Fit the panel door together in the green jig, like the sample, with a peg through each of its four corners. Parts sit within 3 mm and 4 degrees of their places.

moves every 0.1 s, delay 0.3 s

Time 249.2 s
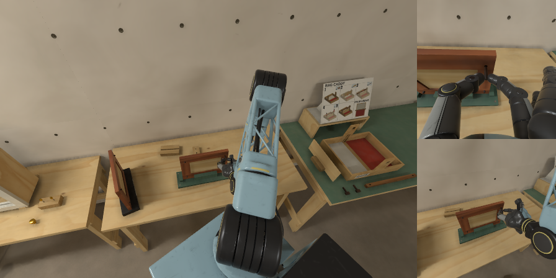C548 R526739423486547587599500516004t500484675i530618662m500511678r470618663e551600404

R500500503
R499500503
R499500503
R499500502
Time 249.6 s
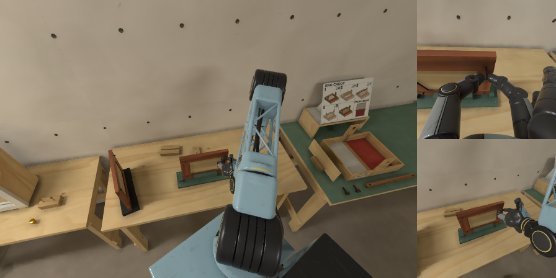C548 R526739424486547587599500516004t500484675i530618662m500511678r470618663e551599404

R500500502
R500500502
R499499503
R499499504
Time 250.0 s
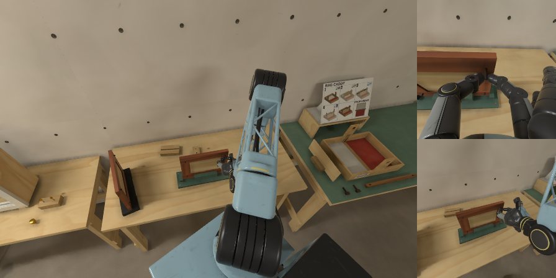C548 R525739426486547587599500516004t500484675i530618662m500511678r470618663e551599404

R499500504
R499500503
hold
hold
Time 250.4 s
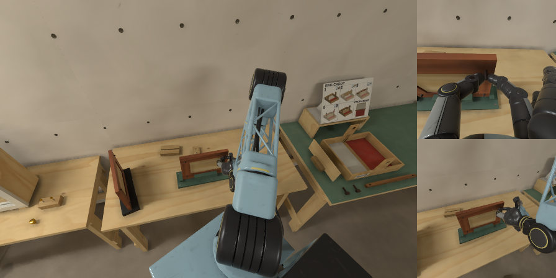C548 R525739427486547587599500516004t500484675i530618662m500511678r470618663e550598403

hold
hold
hold
Rt500502499i500503497m500497499r500503497
Rt500501500i500501500m500499500r500501500
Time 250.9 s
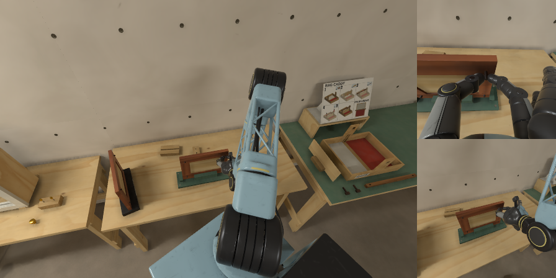C548 R525739428486547587599500516004t500484675i530618662m500511678r470618663e550598403

Rt500499500i500499500m500501500r500499500
Rr500498501
Rt500498500i500499501m500501500
Rm500501500
Rt500496500m500504500r500501500
